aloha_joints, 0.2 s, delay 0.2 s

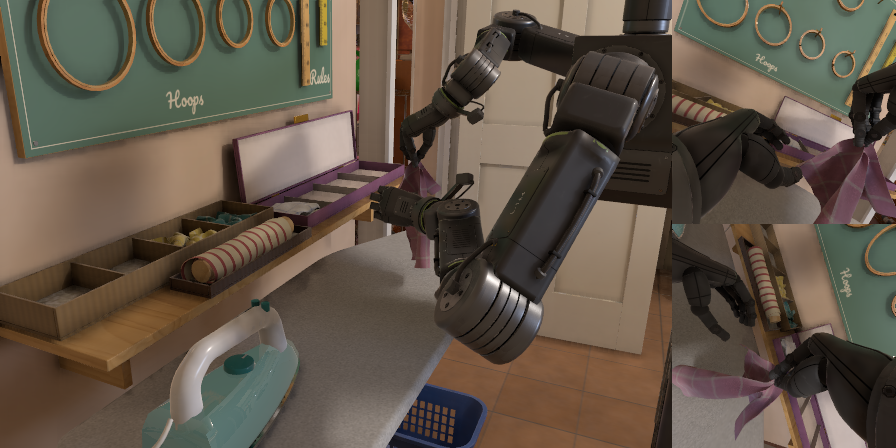R joints 108 32 -105 133 55 -81 70, 432 -59 1134, 18 -30 -94, 86 51 0, 0, tips 12 38 103, 22 40 105, 2 40 106, -10 38 102, -23 40 92. L joints 15 45 -59 132 135 43 -34, 431 29 1075, 46 -85 -26, -87 -39 -29, 34, tips 13 -16 105, 18 -62 106, 3 -63 105, -11 -63 102, -23 -64 92. Torso joints 834. Base. Camera -9 1013 1366, 48 -82 -30, -86 -50 0
[0.257, 0.788, -1.035, 2.302, 2.352, 0.751, -0.602, 0.42, 0.013, -0.016, 0.105, 0.018, -0.062, 0.106, 0.003, -0.063, 0.105, -0.011, -0.063, 0.102, -0.023, -0.064, 0.092, 1.883, 0.567, -1.837, 2.329, 0.961, -1.410, 1.217, 0.00, 0.012, 0.038, 0.103, 0.022, 0.040, 0.105, 0.002, 0.040, 0.106, -0.010, 0.038, 0.102, -0.023, 0.040, 0.092, 0.834, 0.000, 0.000, 0.000]

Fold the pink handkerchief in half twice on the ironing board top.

[0.311, 0.662, -1.068, 2.197, 2.363, 0.758, -0.641, 0.42, 0.013, -0.016, 0.105, 0.018, -0.062, 0.106, 0.003, -0.062, 0.105, -0.011, -0.063, 0.102, -0.023, -0.064, 0.092, 1.883, 0.567, -1.837, 2.329, 0.961, -1.410, 1.217, 0.00, 0.015, 0.055, 0.095, 0.017, 0.031, 0.101, 0.004, 0.032, 0.102, -0.010, 0.039, 0.102, -0.023, 0.041, 0.092, 0.834, 0.000, 0.000, 0.000]
